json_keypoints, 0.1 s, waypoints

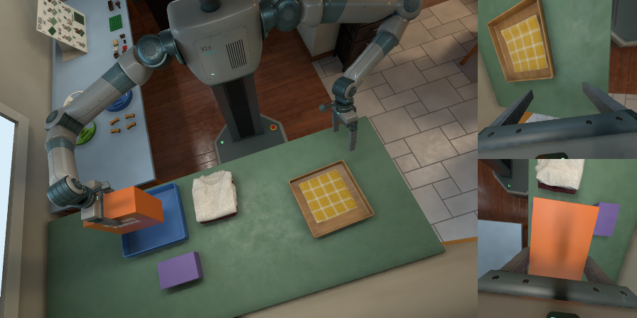R 524 -558 330, 0 0 -100, 100 0 0, 100. L 420 402 139, 37 3 -93, -92 -7 -38, 128. Base. Camera 865 -5 1244, -40 -5 -91, 23 96 -16
{"right": {"points": [524.3, -557.5, 450.3, 464.5, -557.6, 330.2, 584.5, -557.5, 330.4]}, "left": {"points": [375.3, 398.0, 250.4, 352.0, 396.3, 111.4, 488.7, 407.0, 167.1]}, "base": [0.0, 0.0, 0.000]}

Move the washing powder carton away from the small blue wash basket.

{"right": {"points": [524.6, -556.8, 459.1, 469.8, -556.3, 339.1, 579.8, -557.3, 339.2]}, "left": {"points": [374.4, 399.2, 250.3, 351.2, 397.4, 111.2, 487.8, 408.1, 167.0]}, "base": [-0.1, 0.3, 0.000]}
